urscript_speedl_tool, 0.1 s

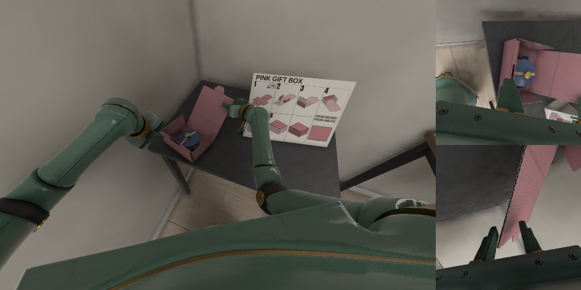R 52 469 560, -49 36 79, -87 -24 -43, 39. L -222 438 338, 7 91 42, 64 -36 68, 0. Base. Camera 1462, 0 82 57, 100 0 0

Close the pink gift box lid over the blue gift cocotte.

speedl(in_tool([-0.035, 0.054, -0.041, -0.26, -0.30, 0.03]), a=5) # right
rq_move(169) # right
speedl(in_tool([0.000, 0.000, 0.000, 0.00, 0.00, 0.00]), a=5) # left
rq_move(253) # left
set_base([0.000, 0.000, 0.00])
